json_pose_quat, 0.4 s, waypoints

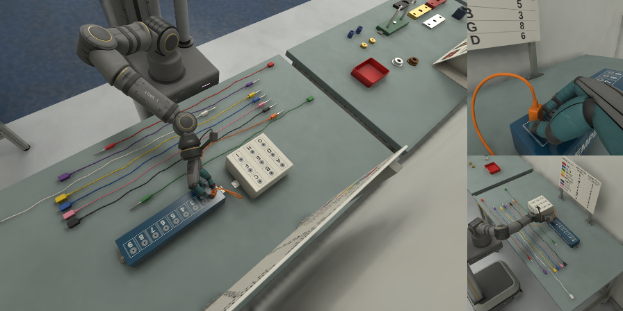R 608 -172 60, 72 28 -64, 45 -89 12, 1, tips 15 30 104, 13 49 106, 5 38 52. Base. Camera 802 -329 747, -33 37 -87, 62 78 10
{"arm": {"position": [0.608, -0.172, 0.060], "rotation": [0.045, -0.875, -0.233, -0.423], "gripper": 0.001, "thumb": [0.015, 0.030, 0.104], "index": [0.013, 0.049, 0.106], "middle": [0.005, 0.038, 0.052]}, "base": [0.000, 0.000, 0.000]}

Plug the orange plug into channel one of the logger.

{"arm": {"position": [0.608, -0.174, 0.059], "rotation": [0.046, -0.877, -0.232, -0.419], "gripper": 0.000, "thumb": [0.015, 0.034, 0.103], "index": [0.014, 0.046, 0.105]}}
